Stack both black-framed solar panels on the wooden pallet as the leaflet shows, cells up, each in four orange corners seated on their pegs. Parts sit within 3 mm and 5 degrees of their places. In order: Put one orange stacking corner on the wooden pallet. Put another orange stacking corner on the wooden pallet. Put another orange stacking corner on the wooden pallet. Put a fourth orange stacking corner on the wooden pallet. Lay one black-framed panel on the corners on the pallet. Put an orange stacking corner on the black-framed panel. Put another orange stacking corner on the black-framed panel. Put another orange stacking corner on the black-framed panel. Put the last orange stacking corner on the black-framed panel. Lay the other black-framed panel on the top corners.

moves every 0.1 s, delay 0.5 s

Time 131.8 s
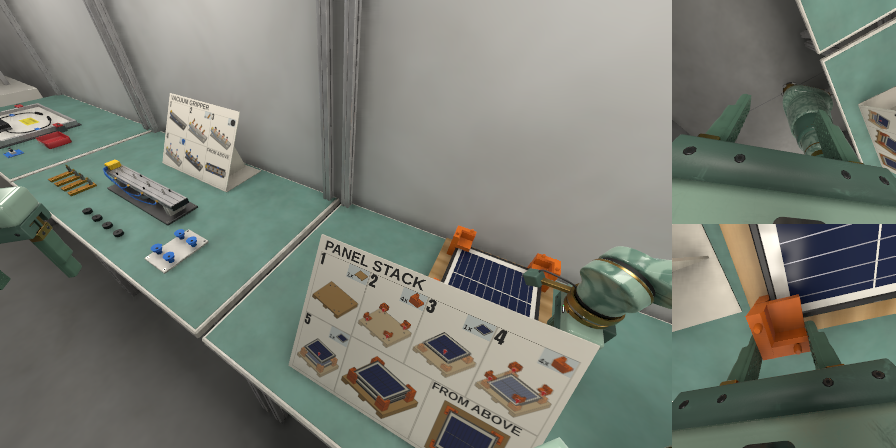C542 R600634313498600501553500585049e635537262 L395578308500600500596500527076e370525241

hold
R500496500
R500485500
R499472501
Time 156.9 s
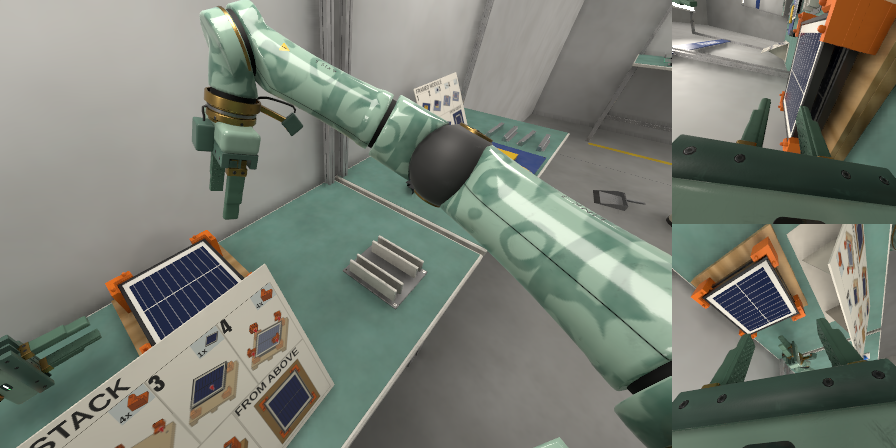C542 R453564336471594481554500416076e532539321 L385615310566508574494600495033e365555226

hold
hold
hold
hold
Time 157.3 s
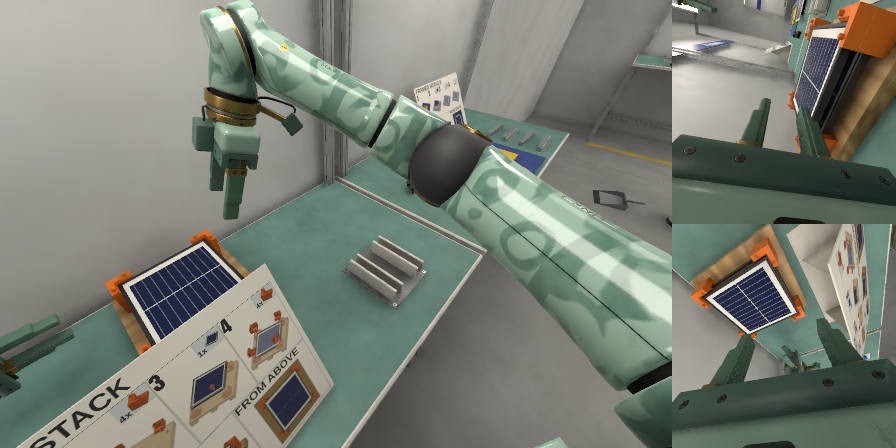C542 R453564336471594481554500416076e532539321 L382610307567507574494600495033e364552222

hold
hold
hold
hold
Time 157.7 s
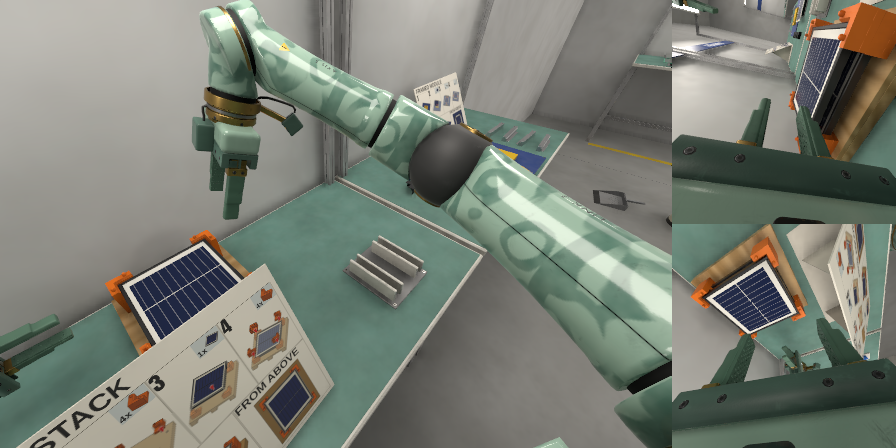C542 R453564336471594482554500416076e532539321 L383610307567507574494600495033e364552222

hold
hold
hold
hold
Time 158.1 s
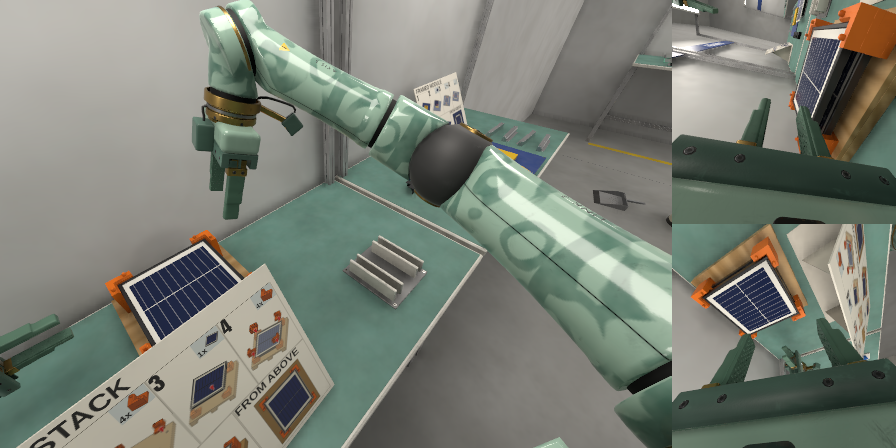C542 R453564336471594482554500416076e532539321 L383610307567507574495600495033e365552222

done
